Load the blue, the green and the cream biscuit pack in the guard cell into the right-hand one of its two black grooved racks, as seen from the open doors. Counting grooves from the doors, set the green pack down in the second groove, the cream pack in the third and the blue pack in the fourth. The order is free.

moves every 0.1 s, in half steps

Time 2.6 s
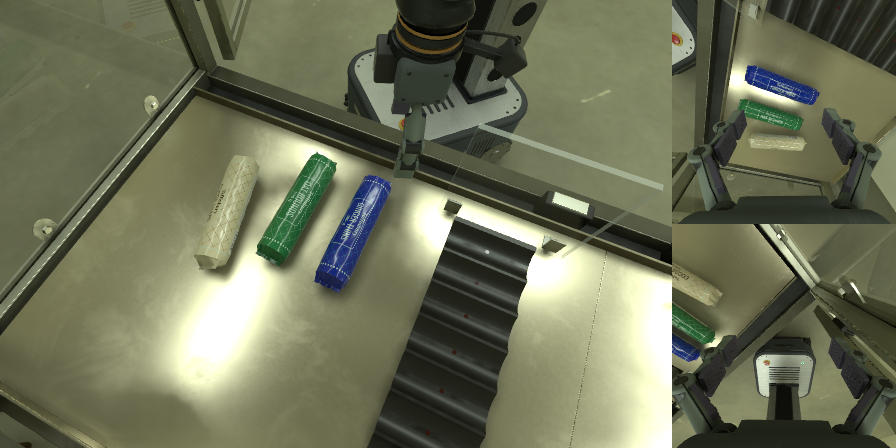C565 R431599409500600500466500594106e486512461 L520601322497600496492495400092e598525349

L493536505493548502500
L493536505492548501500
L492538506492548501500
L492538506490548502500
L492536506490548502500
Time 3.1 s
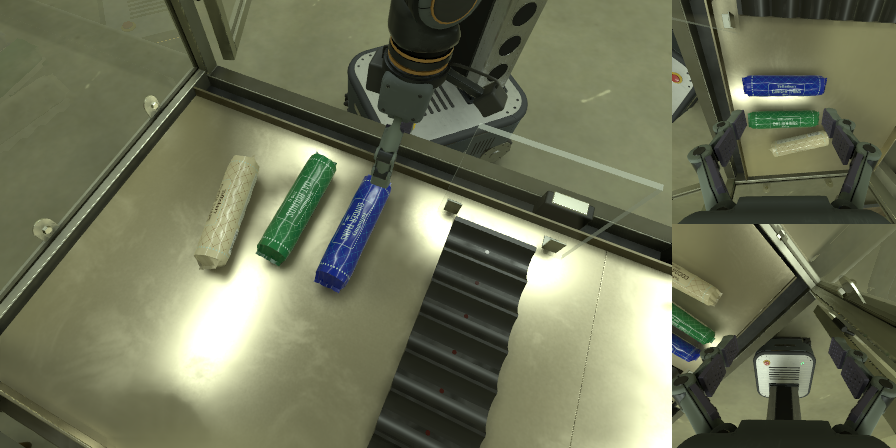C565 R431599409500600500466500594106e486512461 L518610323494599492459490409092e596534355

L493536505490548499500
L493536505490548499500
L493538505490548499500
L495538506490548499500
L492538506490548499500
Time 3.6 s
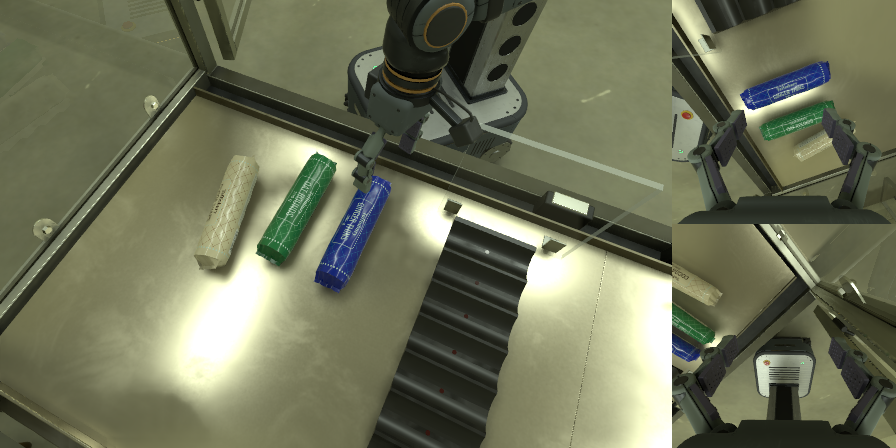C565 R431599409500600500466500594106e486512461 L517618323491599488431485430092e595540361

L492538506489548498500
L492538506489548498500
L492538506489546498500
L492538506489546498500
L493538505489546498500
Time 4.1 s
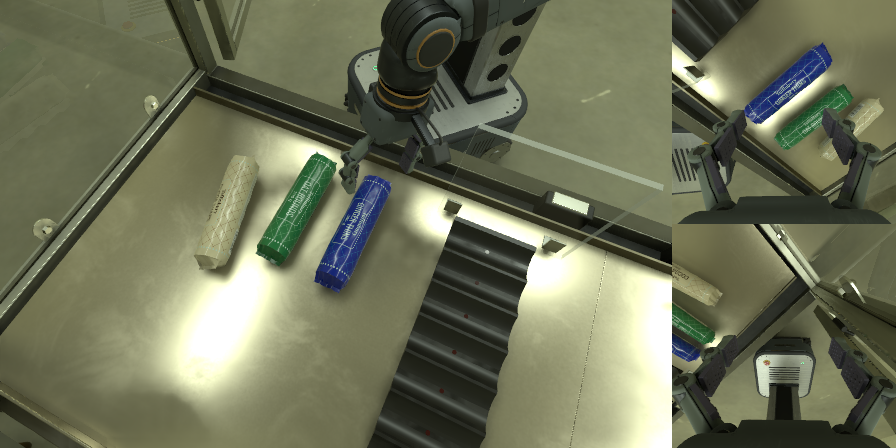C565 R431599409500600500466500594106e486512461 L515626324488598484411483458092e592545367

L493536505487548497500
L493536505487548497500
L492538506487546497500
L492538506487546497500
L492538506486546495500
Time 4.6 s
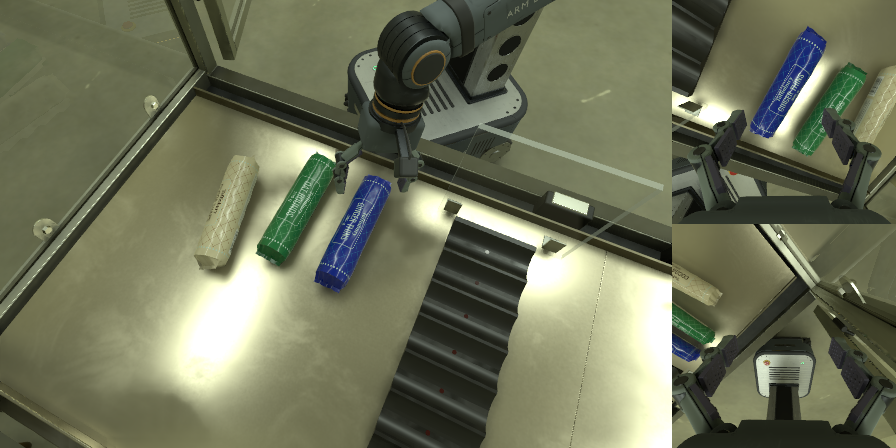C565 R431599409500600500466500594106e486512461 L513635325485597481402483491092e589549372

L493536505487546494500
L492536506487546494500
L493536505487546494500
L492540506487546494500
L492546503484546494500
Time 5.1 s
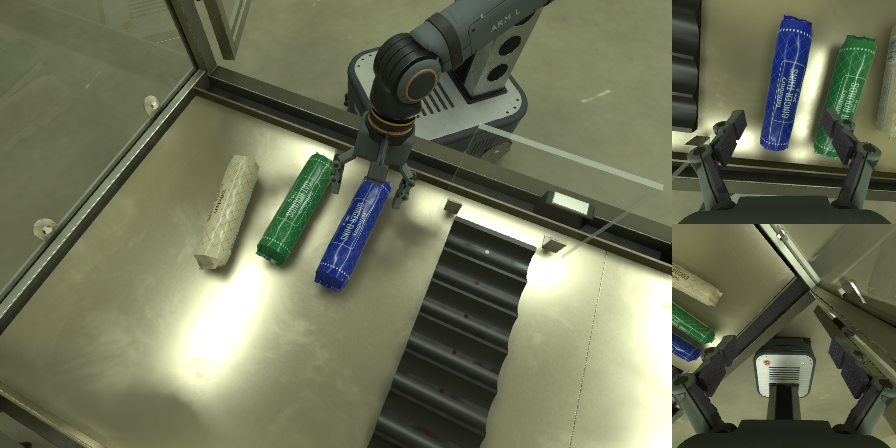C565 R431599409500600500466500594106e486512461 L511643326483596477404489525092e584552376

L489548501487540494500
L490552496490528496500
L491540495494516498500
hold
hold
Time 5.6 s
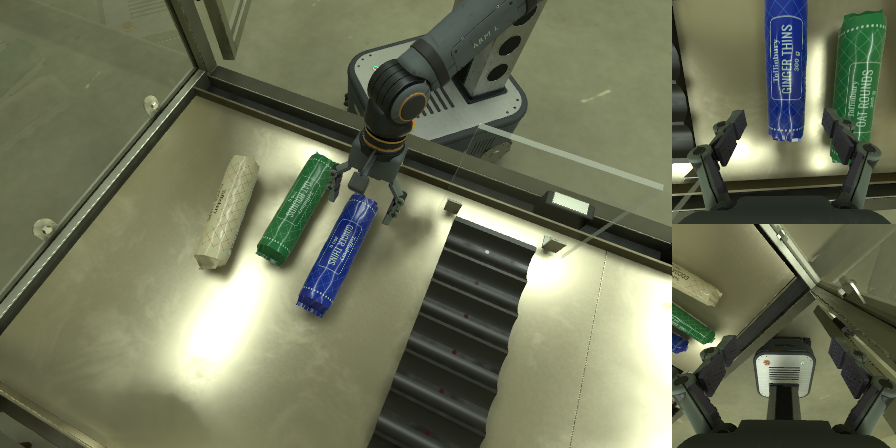C565 R431599409500600500466500594106e486512461 L509652325481595475409493541092e577554378

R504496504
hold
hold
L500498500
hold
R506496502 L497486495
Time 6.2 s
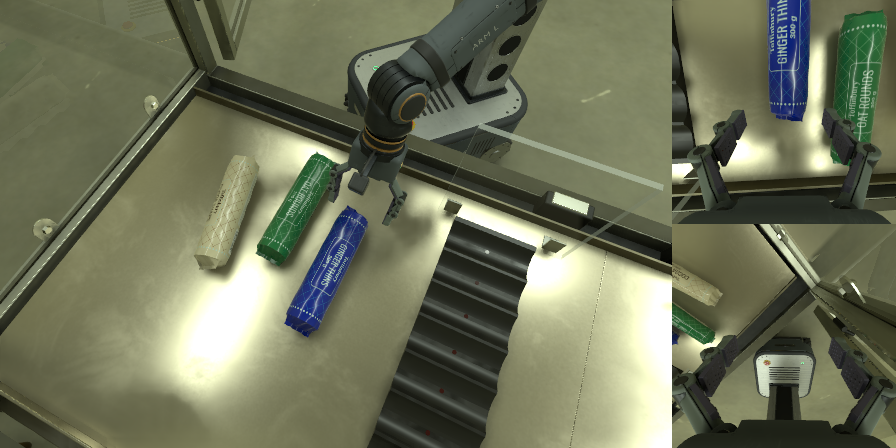C565 R431599409500600500466500594106e486512461 L509652324481595475409493541092e576554378

R509496502499500499500 L491466484500502500500
R514496499497500495500 L483440468501502499500
R521496497495500490500e503510503 L473416455504502498500
R527494494494500489500e499504499 L467400447
R531494493494500486500e493484499 L464390441504502498500
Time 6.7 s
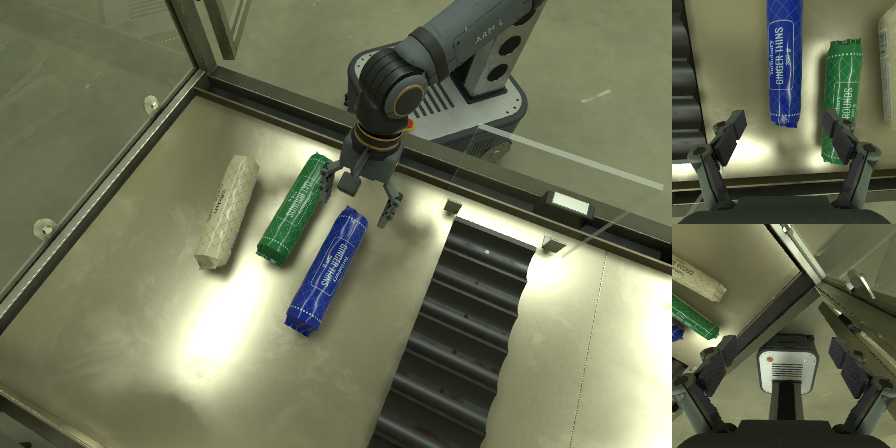C565 R433599408504600498466503594106e487513461 L505641318482595476410493542092e577552373

R532494491494500486500e494484500 L464388438504502498500
R531494493494500486500e501504501 L464390438504502498500
R527494494494500489500e509522502 L470404447504502498500
R521494497495500490500e510518504 L475422459
R516496500 L484448475
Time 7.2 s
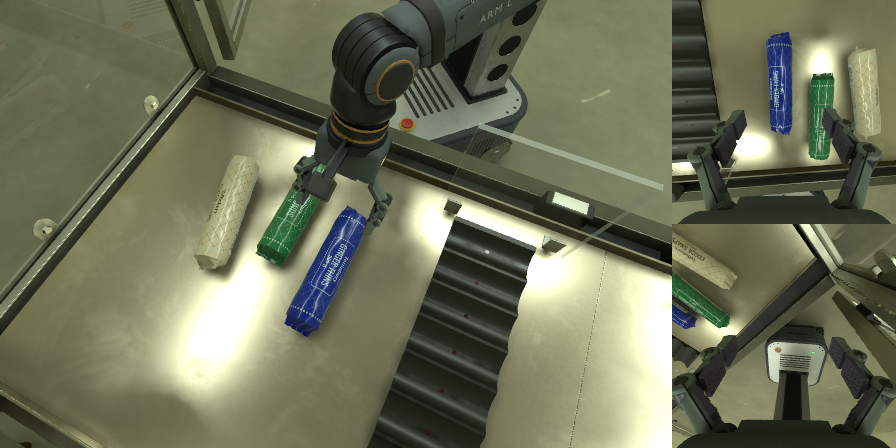C565 R438598405513599494467510594106e487513461 L498620306482596479410493543092e574545363

R510496504 L492470488
hold
hold
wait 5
L502496504
hold
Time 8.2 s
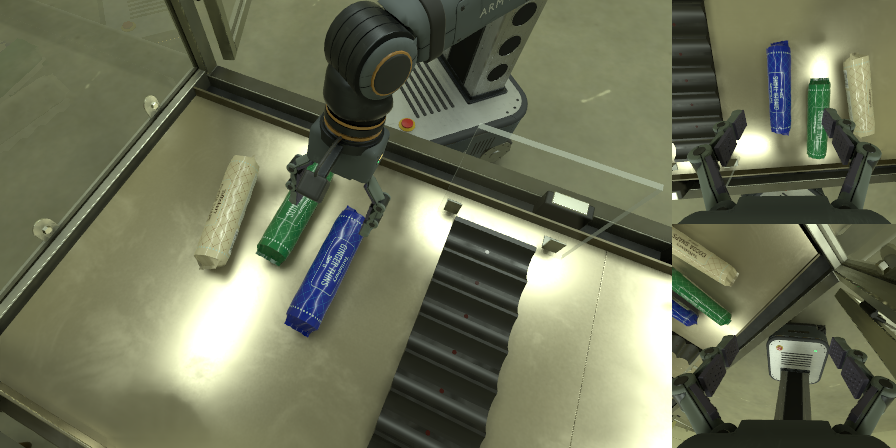C565 R439598405514599494467511594106e487513461 L497617304482596479410493543092e573545361

hold
hold
R504498504e506506502
R504506504e504516501 L501506501e494508500
R504518504e501528501 L501518501e494522500
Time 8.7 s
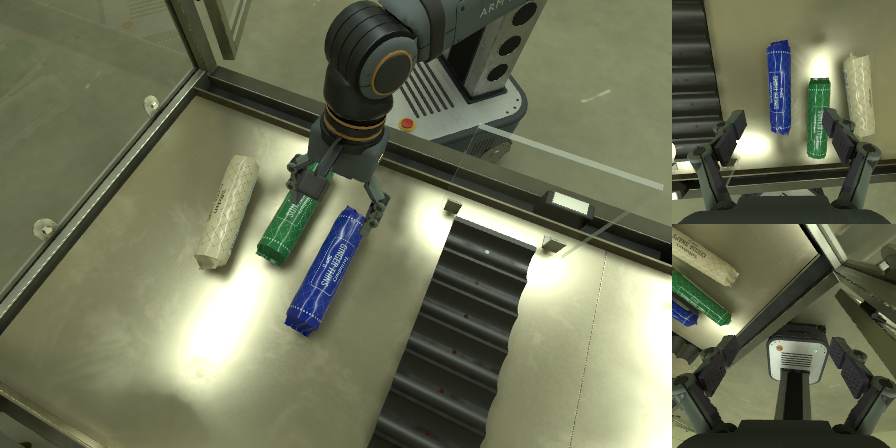C565 R439599405514599494467511594106e487514461 L497617305482596479410493543092e574545361

R504536504e500540500 L501536501e494538500
R504552504e497546500 L501552501e493552502
R504566504e497552500 L501566501e489560503
R503568505e496556502 L501568501e489562503
R502562504e499558501 L500562503e492560503
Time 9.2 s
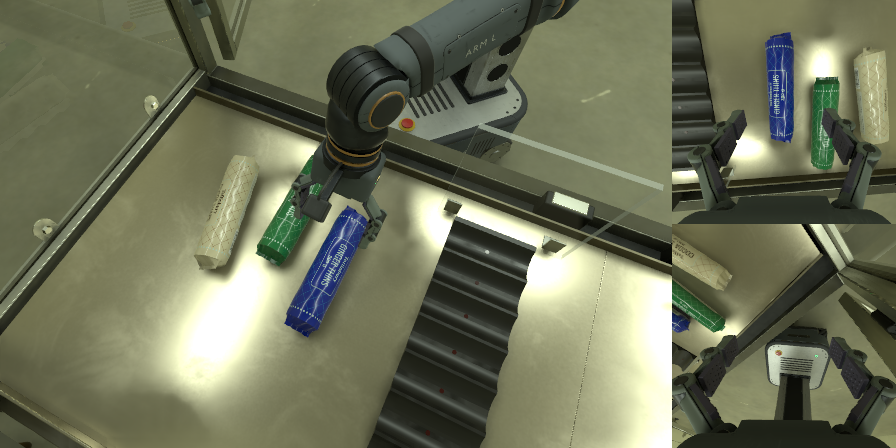C565 R439611405514599494467511594106e487524461 L498630304483596480410493543092e573555362

R502558504e499560501 L500558503e493560502
R503558503e500560500 L500558503500500500500e493560502
R503558503e500560500 L501558501e493560502
R503556503e500560500 L501556501e494560500
R503556503e500560500 L501558501e496560502
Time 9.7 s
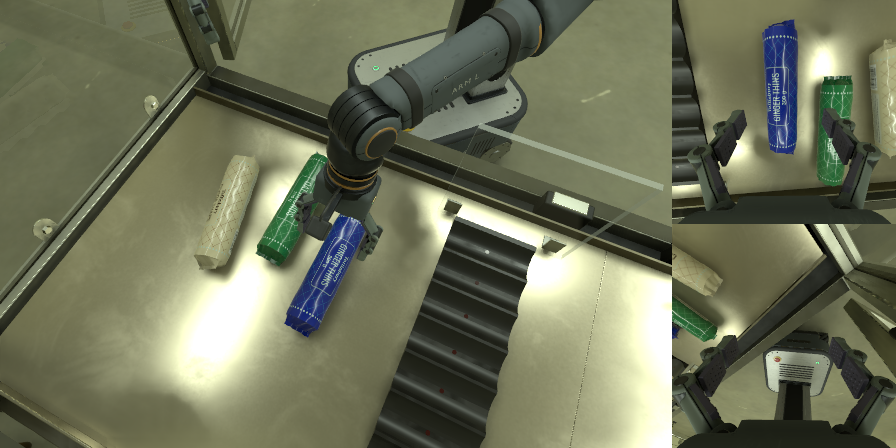C565 R439624405514599493467511594106e487536461 L497642305483596480410493543092e573567362

R502556504e500560500 L501556501e496560502
R502552504e501562501 L501552501e497558500
R502540504e503562500 L500540503e500552497
R503524503e503544500 Le500536497
Re503522500 L501508501
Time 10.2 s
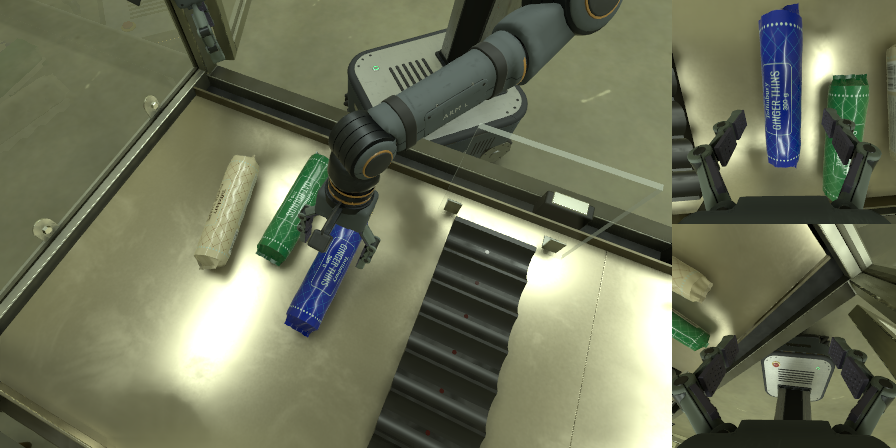C565 R439633405514599494467511594106e487548461 L497651305483596480410493543092e573579361

R504500504
hold
hold
L499516499
L498534496
L497550492
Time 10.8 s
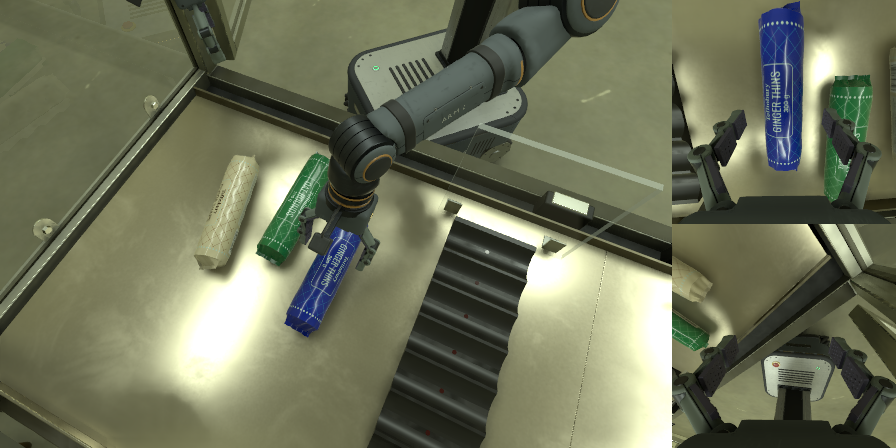C565 R439633405514599494467511594106e487549461 L497654304483596480410493543092e572580362

L495554490
L494550492
L495542493
L497526497
hold
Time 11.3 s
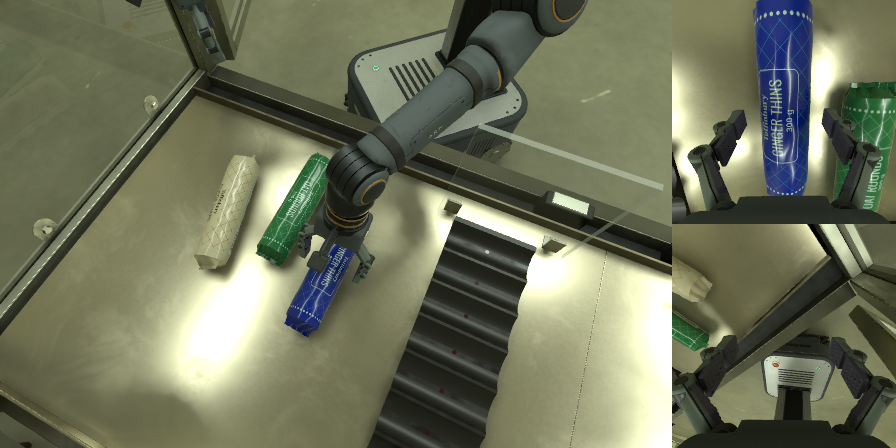C565 R439633405514599494467511594106e487548461 L496664302483596480410493543092e564580363

hold
L501498501500500500460
L501498501500500500460
L501498501500500500460
hold
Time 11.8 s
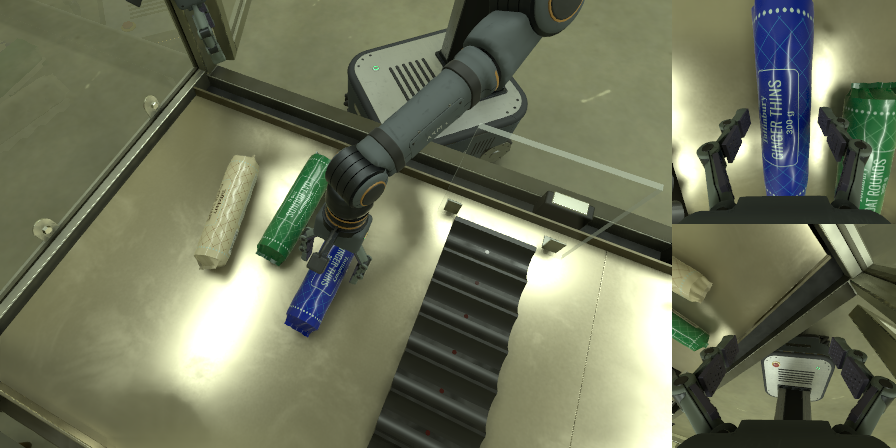C565 R439633405514599494467511594106e487548461 L496664302483596480410493543078e564580364

L501496501500500500466
hold
hold
hold
L501494501
L501482501
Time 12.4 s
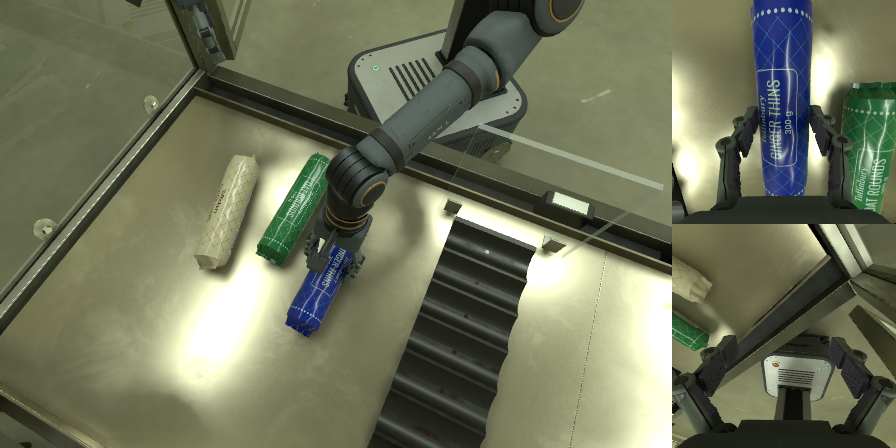C565 R439633405514599494467511594106e487548461 L496664302483596480410493543062e564580364

L501464501
L499440501
L499428501
L500430500
L501444501
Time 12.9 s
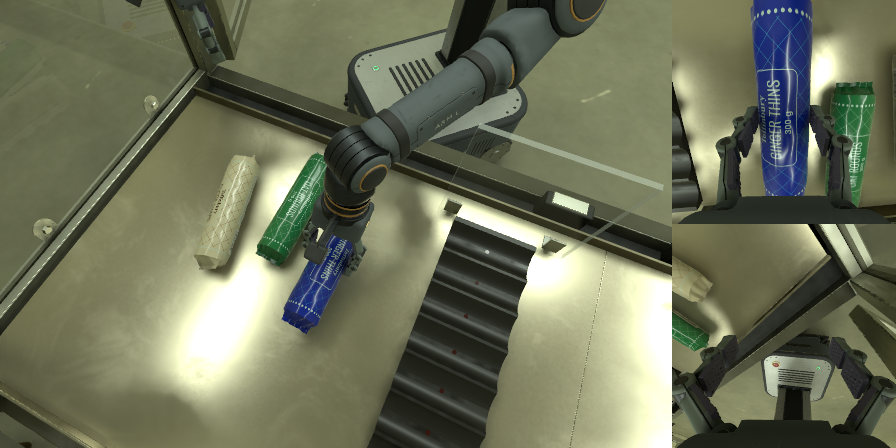C565 R439633405514599494467511594106e487548461 L496653302483596480410493543062e569579361

L501464501
L500480503
hold
hold
hold
L511494494499492501500
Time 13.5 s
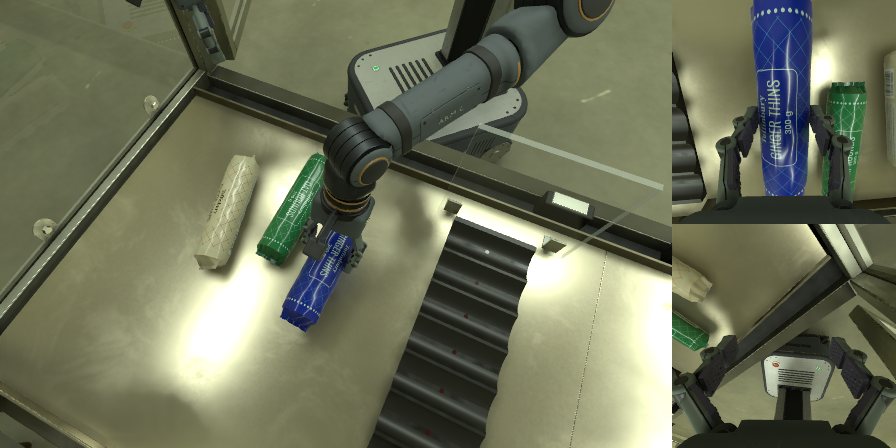C565 R439633405514599494467511594106e487548461 L496651302483596480410493543062e570579360

L522494487500482503500
L537496477500470503500
L546496472500460506500
L552496466500454506500
L556496464500452506500
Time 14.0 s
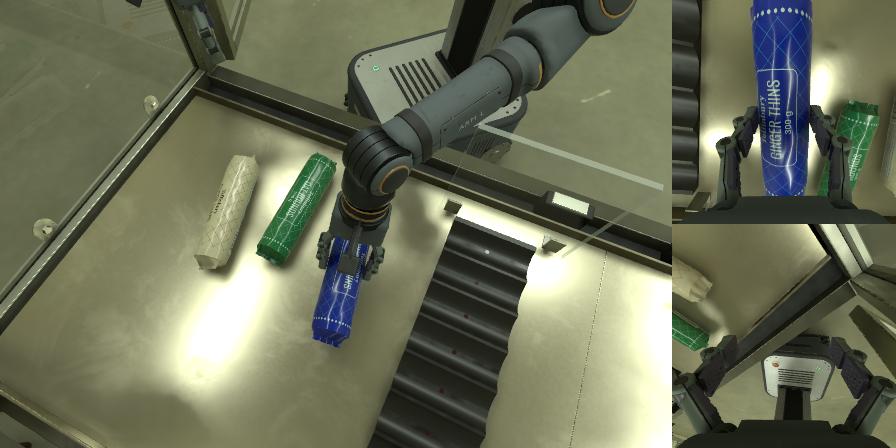C565 R439633405514599494467511594106e487548461 L504651297485596477403490520062e575577358

L556494464500454506500
L557496465500454506500
L556494464499454504500
L556496464499452504500
L557496463498452506500
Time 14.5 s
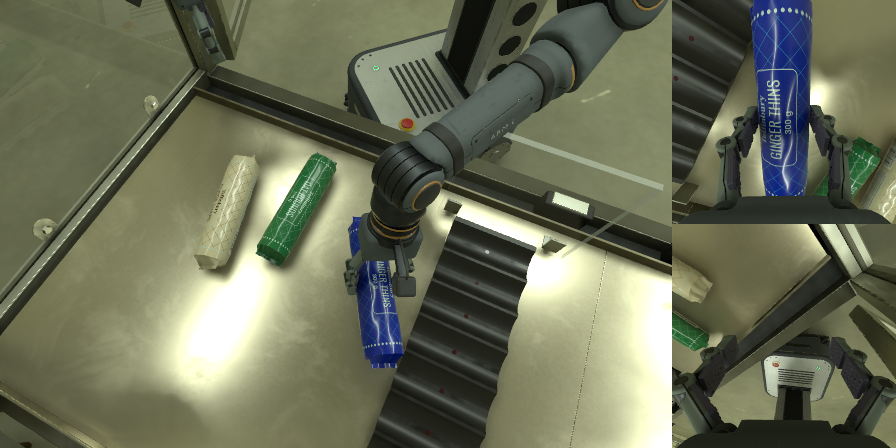C565 R439633405514599494467511594106e487548461 L515651289490596473402486487062e580574355

L556496464498452506500
L557494463498452506500
L556494464498452506500
L556494464496452504500
L557496465496452504500
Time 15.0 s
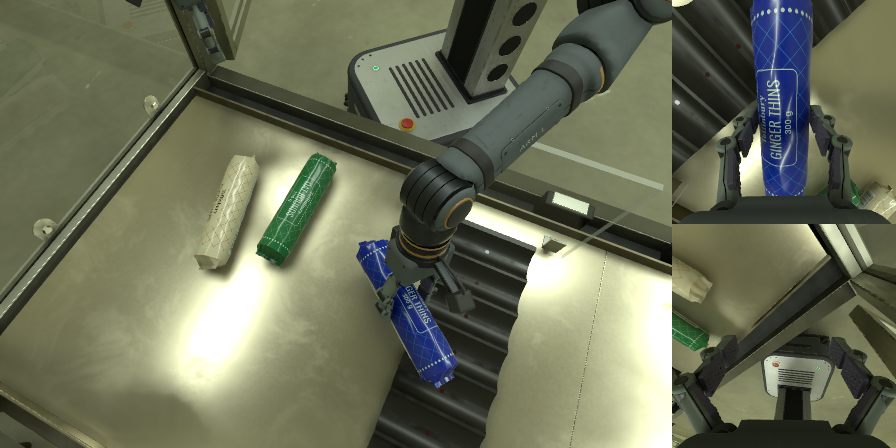C565 R439633405514599494467511594106e487548461 L526651281496595469413482454062e584570352

L557496465496452504500
L556496464496454504500
L556496464496454504500
Re504508501 L556494464495454503500
L557494465495452503500
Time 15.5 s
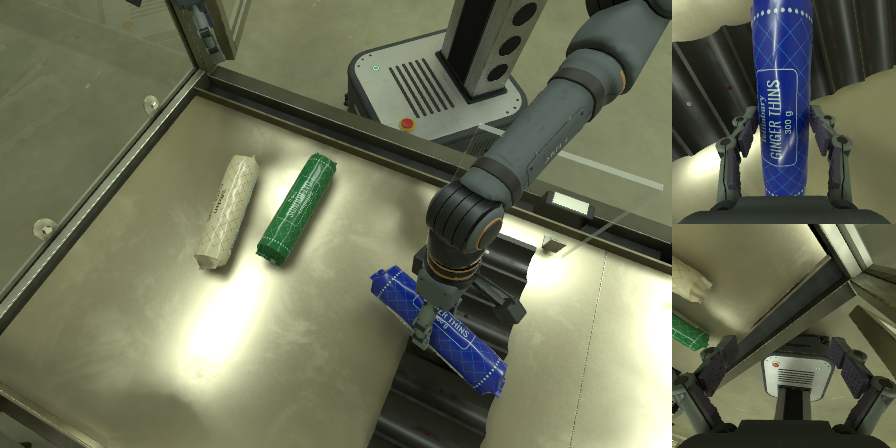C565 R439633405514599494467511594106e487548461 L538651273504594467434478429062e585568351

L557496465495452503500
L555504466495454503500
L550514467495458503500
L536532478494470500500
L519546490
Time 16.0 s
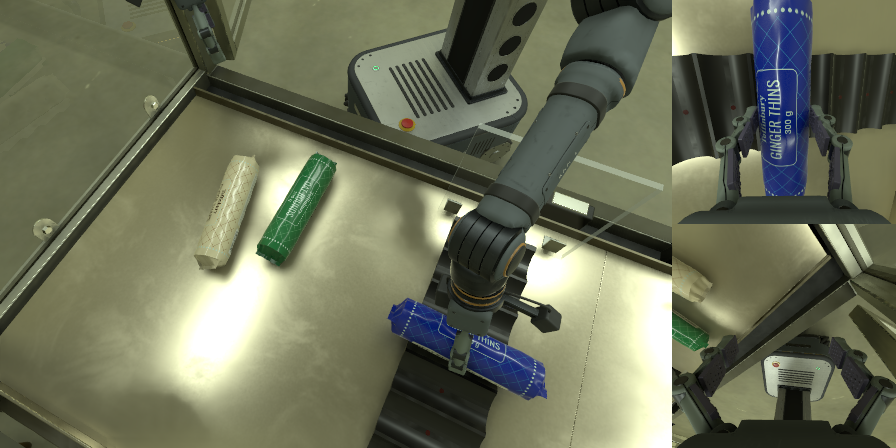C565 R439633405514599494467511594106e487549461 L548655266512593467457474413062e580568350

L507548501
L500542506499498499500
L499524504
L499510504
hold
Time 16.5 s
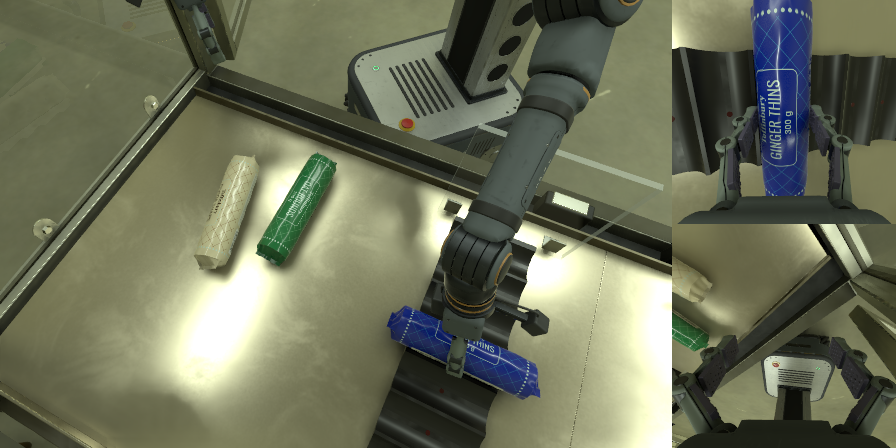C565 R439633405514599494467511594106e487549461 L548662266513593466459474413062e570569351

hold
hold
L500498503500500503515
L500498503500500503506
hold
hold
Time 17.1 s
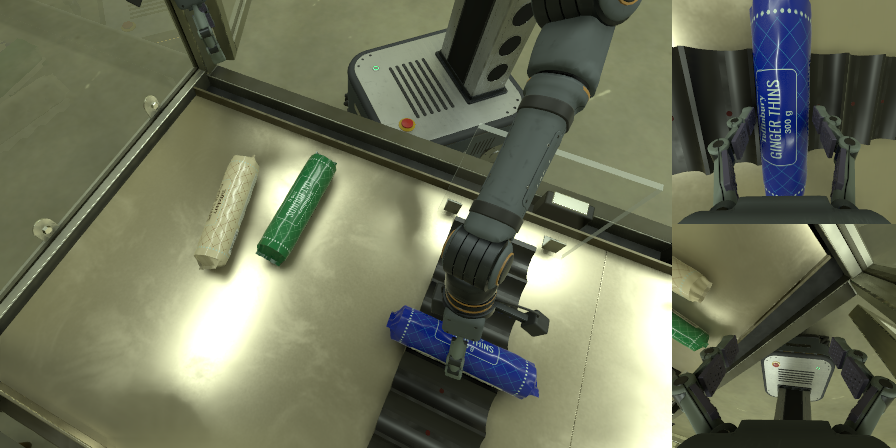C565 R439633405514599494467511594106e487549461 L548663266512593467459474413070e569569351

L502492504
L500476506
L499456507
L494426510500502500500
L483408519503508500500
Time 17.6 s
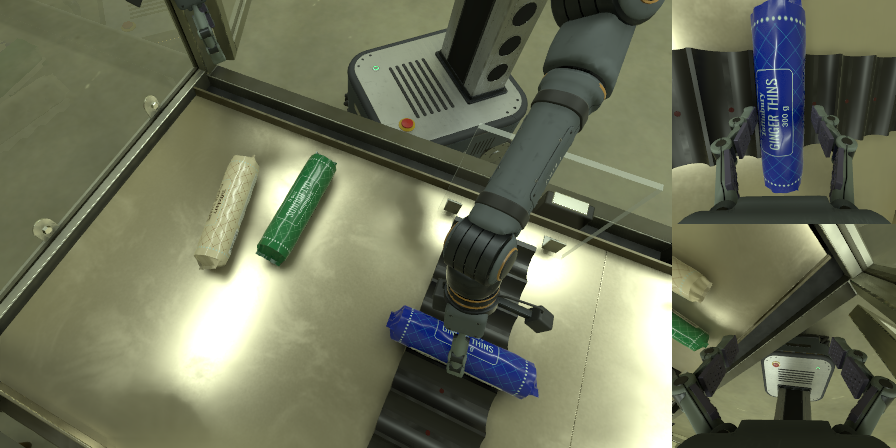C565 R439633405514599494467511594106e487548461 L548657267512593466459474413068e577569350

L454420540504520501500
L426446562507532501524
L404474578509542502500
L393488584509546502500
L390494584509546502500
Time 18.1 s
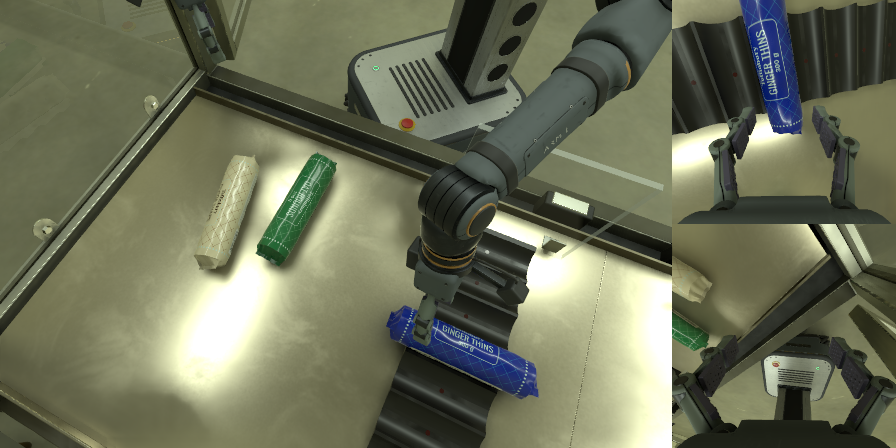C565 R439633405514599494467511594106e487548461 L533647278505594468441476423075e586567350

L387494585507546504500
L387494585506548505500
L387496585506548505500
L387496585503548505500
L389496586502546507500
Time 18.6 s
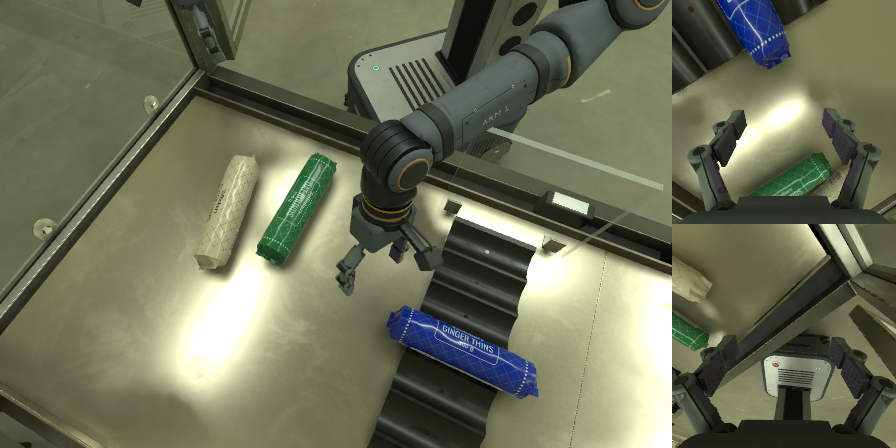C565 R439633405514599494467511594106e487548461 L510646295492596472419478445092e580575356

L389494586500546506500
L387492585499546507500
L387494585498546506500
L387494585496546507500
L389494586495546509500
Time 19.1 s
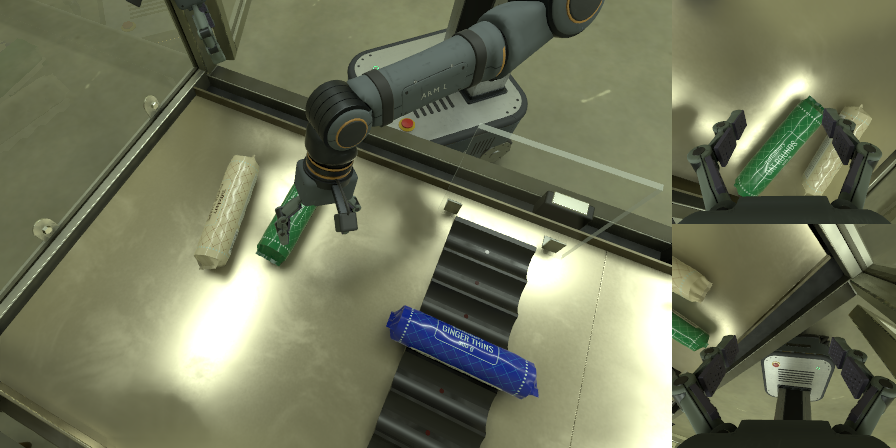C565 R439633405514599494467511594106e487548461 L487646312480595476407474474092e569582366

L389494586495544509500
L390494584495544509500
L389496583492542509500
L393502579492540509500
L399508571492536509500
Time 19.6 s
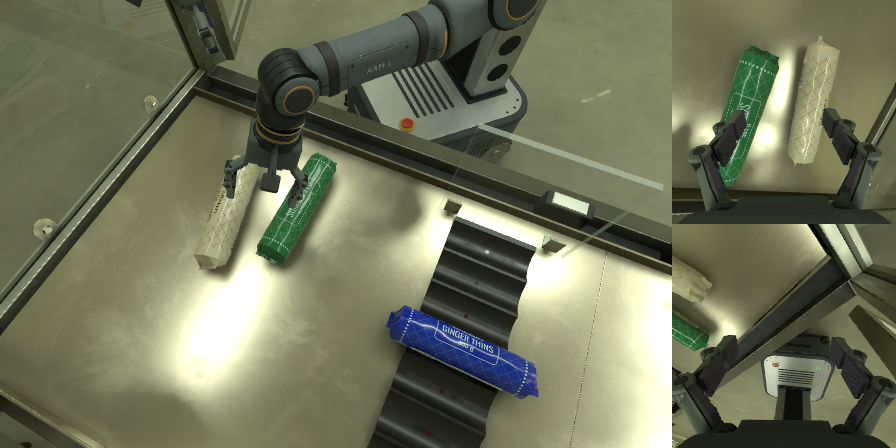C565 R439633405514599494467511594106e487548461 L464646328468593480405469505092e555586377

L419518552493528507500
L441524533495518506500
L467520516497510503500
hold
hold
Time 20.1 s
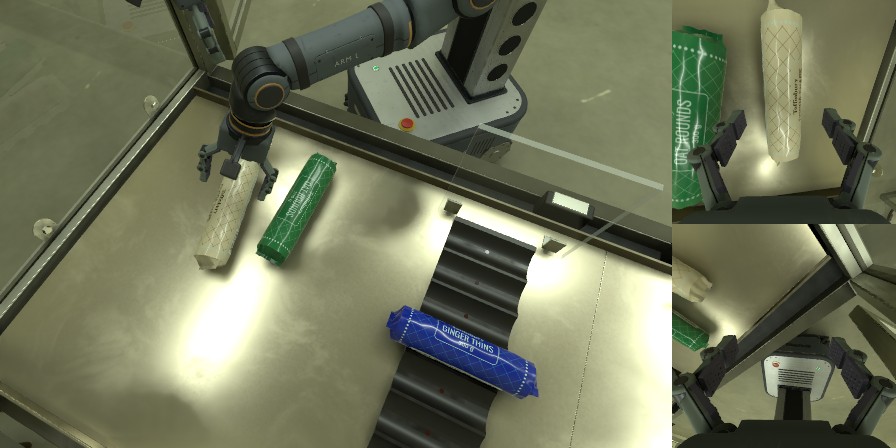C565 R439633405514599494467511594106e487548461 L452650335463591482408466519092e546585381

hold
hold
hold
hold
L501498499
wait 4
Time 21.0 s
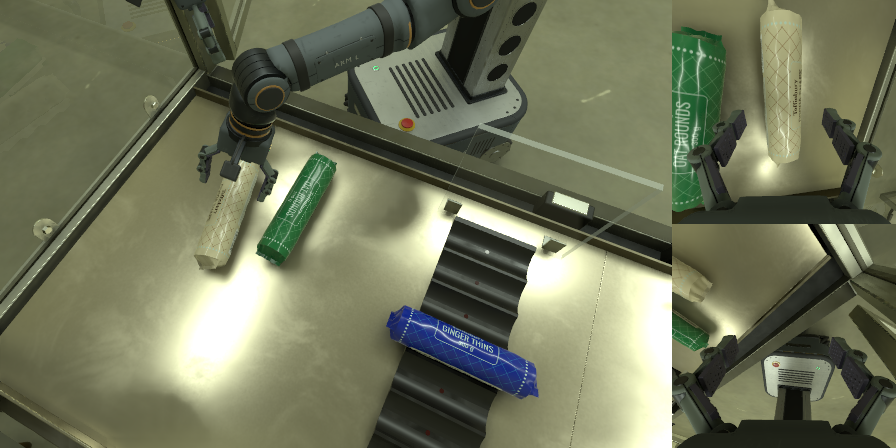C565 R439633405514599494467511594106e487548461 L452650335463591482408466519092e546585381

L496514496
L490534491
L484552488
L481560486
L482554490
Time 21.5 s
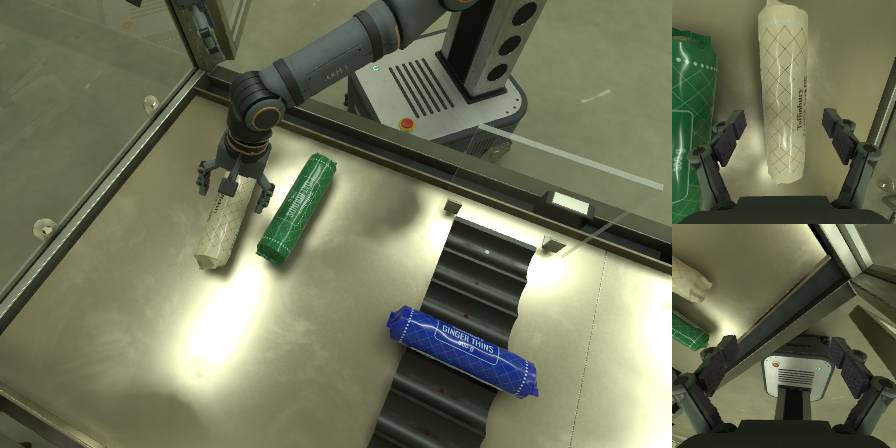C565 R439633405514599494467511594106e487548461 L449659332463591482408466519092e540581380

L485544492
L491526498
hold
hold
L501496501499500501460
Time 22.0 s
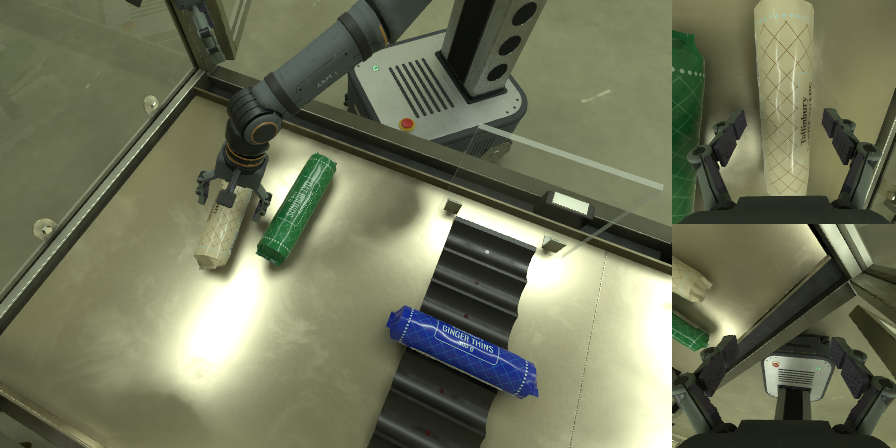C565 R439633405514599494467511594106e487548461 L448664331463591482408466519092e532575378

L501496501499500501460
L501498501500500500460
hold
L501496501500500500465
hold
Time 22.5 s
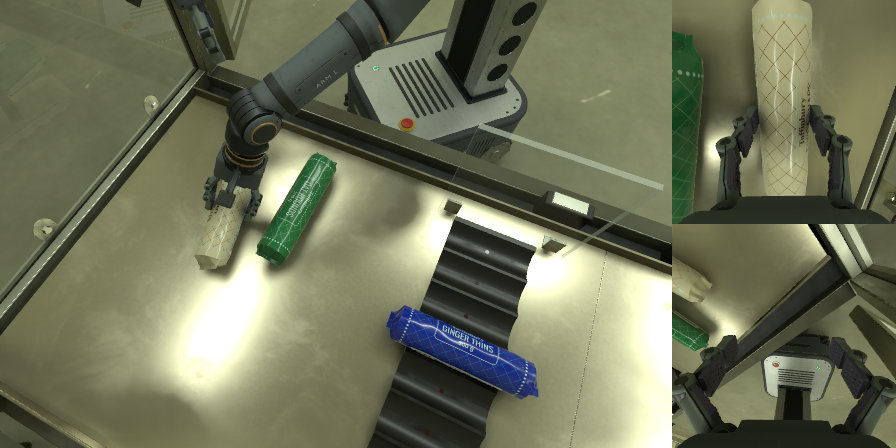C565 R439633405514599494467511594106e487548461 L447664331462591482408466519062e532575378

L504496504
hold
L503494503
L503480503
L501462501
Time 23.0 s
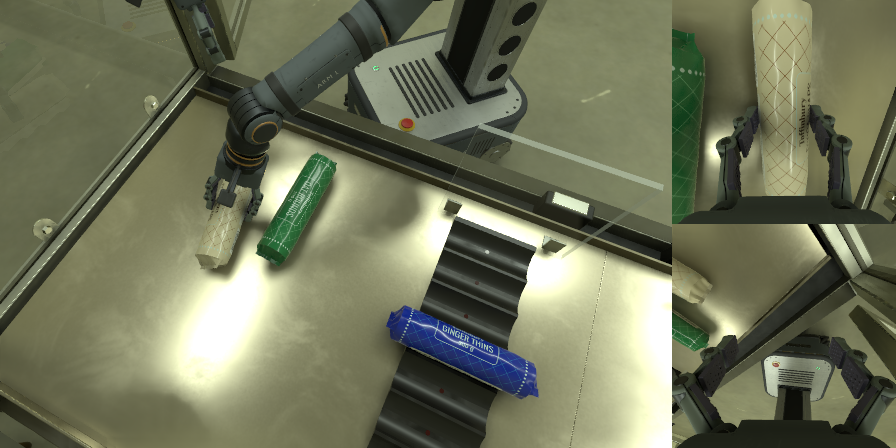C565 R439633405514599494467511594106e487548461 L448664331463591482408466519062e533576378

L501440501
L501428501
L501430501
L500442503
L500462503
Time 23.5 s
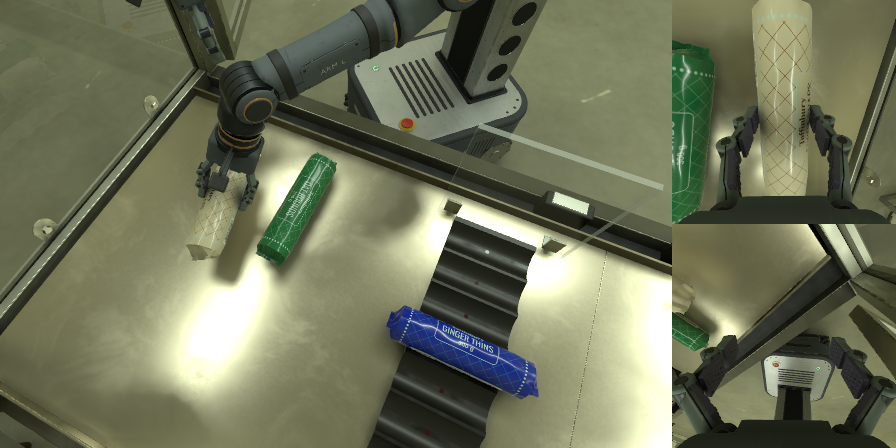C565 R439633405514599494467511594106e487548461 L448652331462591482408466519062e539580379

hold
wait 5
L500494503
hold
hold
L524482492499492499500
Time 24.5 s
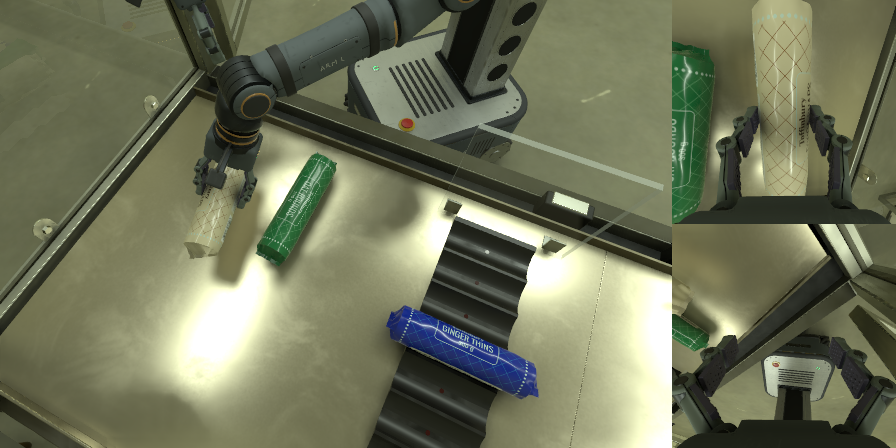C565 R439633405514599494467511594106e487548461 L447650331462591482408466519062e540581379

L548470479499482499500
L582454465498472496500
L604444456500464494500
L619440448500458494500
L626440446500456494500
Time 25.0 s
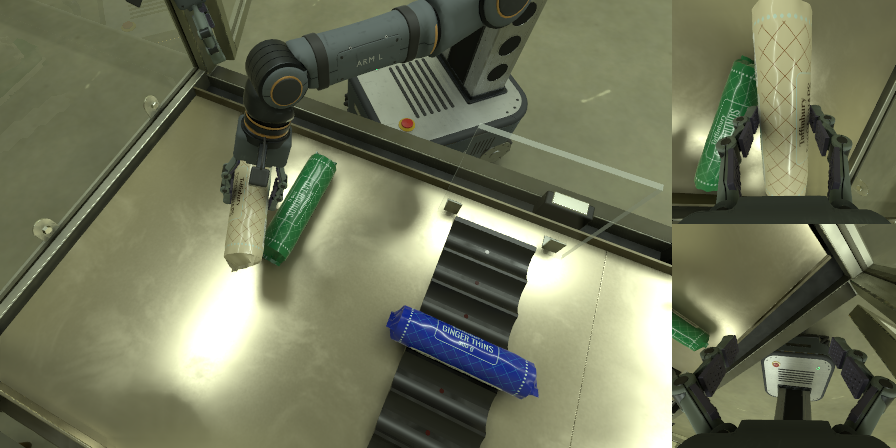C565 R439633405514599494467511594106e487548461 L465641323470592473405468498062e554585376

L628446443501456493500
L631450443501454493500
L634456442501454493500
L635462441501452493500
L637470442501452493500
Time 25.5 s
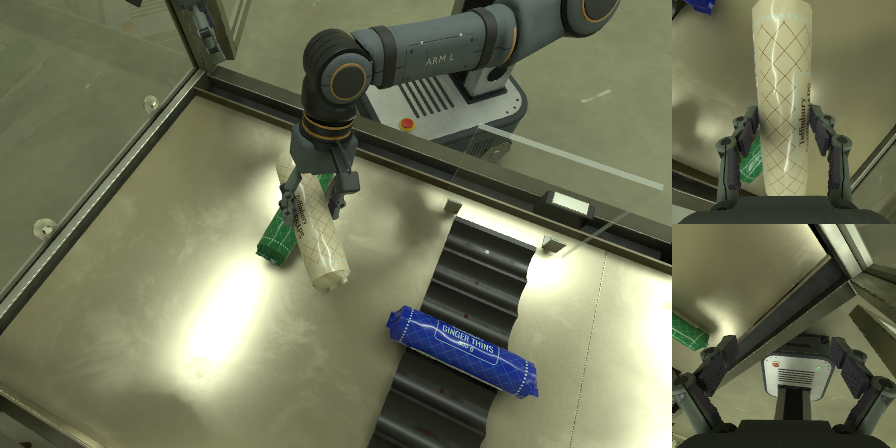C565 R439633405514599494467511594106e487548461 L492633312483593467410472467062e575581364

L638480441502452491500
L638492441504452493500
L638502441504452493500
L638516441502452494500
L637528442502452494500
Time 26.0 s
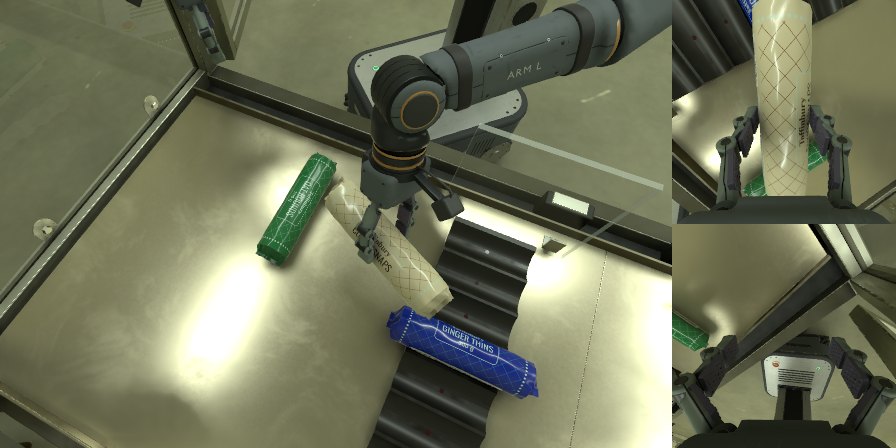C565 R439633405514599494467511594106e487548461 L520634299499594466425477438062e593565351

L633540444502454494500
L629548446504456496500
L626554449504458496500
L622554450504458496500
L612556455504462496500
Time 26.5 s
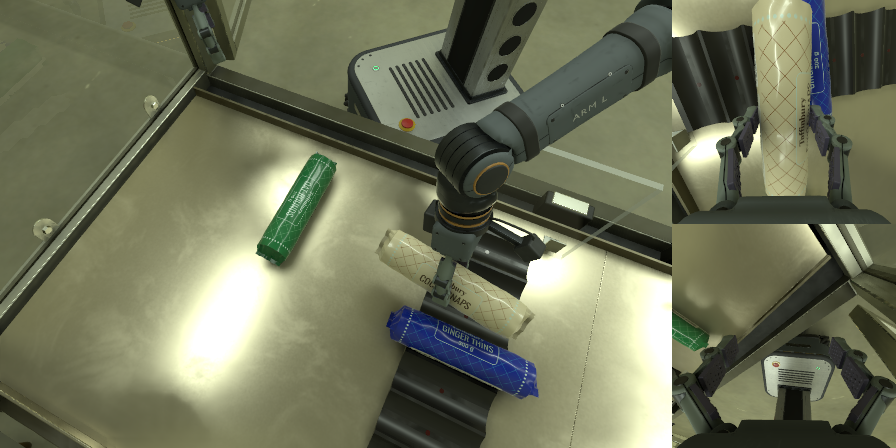C565 R439633405514599494467511594106e487548461 L545645288511595471447481417062e600556347

L597558460503466497500
L566562473500476497500
L537564485
L514558496
L501546501
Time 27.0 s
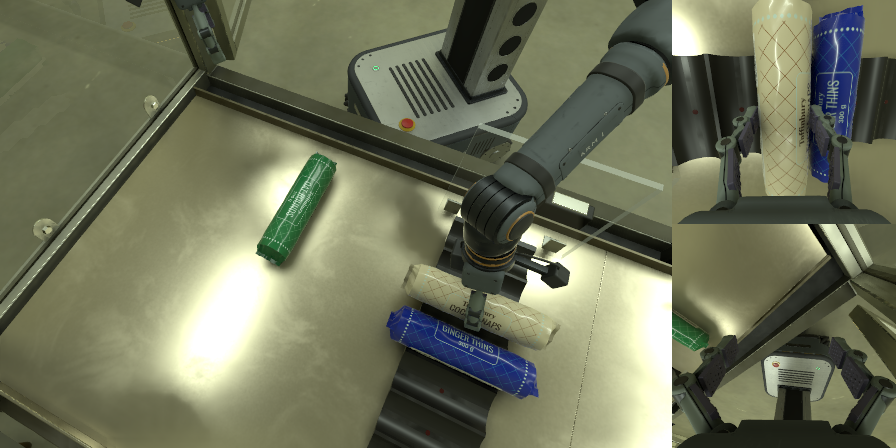C565 R439633405514599494467511594106e487548461 L557658283516595474458483411062e596565351

L497528503500500500500
hold
hold
hold
hold
L500496503500500500514
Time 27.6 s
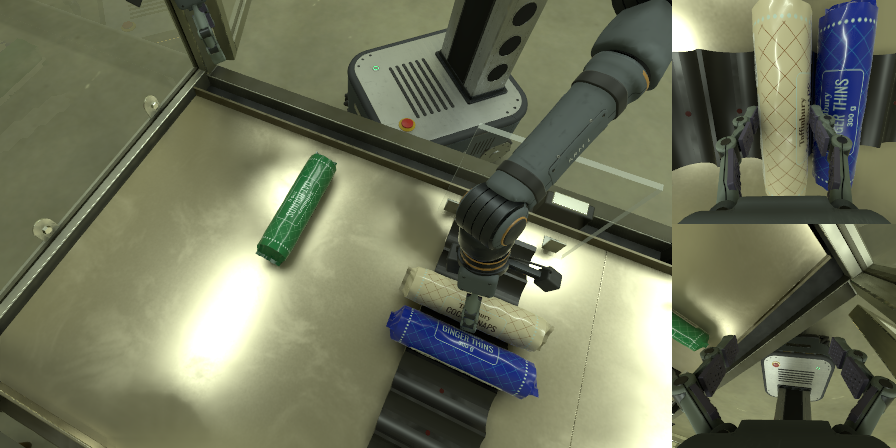C565 R439633405514599494467511594106e487548461 L556661283516595474458483411062e593568353

L500496503500500500506
hold
hold
L501488501
L502470504
